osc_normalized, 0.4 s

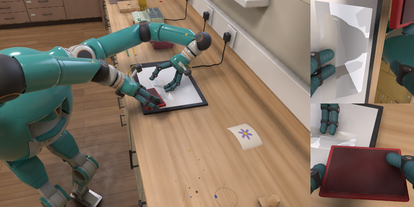R 413 256 86, 40 62 -68, 87 -49 8, 92, tips 0 -58 145, 12 40 147, -12 63 145. L 386 381 58, -46 -55 -70, -46 -52 72, 75, tips 0 47 145, 12 -45 147, -12 -45 147. Camera 796 -318 660, -40 63 -66, 85 53 1

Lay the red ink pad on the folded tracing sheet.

[-0.398, 0.228, -0.085, 0.008, 0.005, -0.137, -0.23, 0.000, 0.000, 0.000, 0.000, 0.000, 0.000, 0.000, 0.000, 0.000, 0.000, -0.001, 0.000, 0.000, 0.000, 0.000, -0.27, 0.000, 0.000, 0.000, 0.000, 0.000, 0.000, 0.000, 0.000, 0.000]
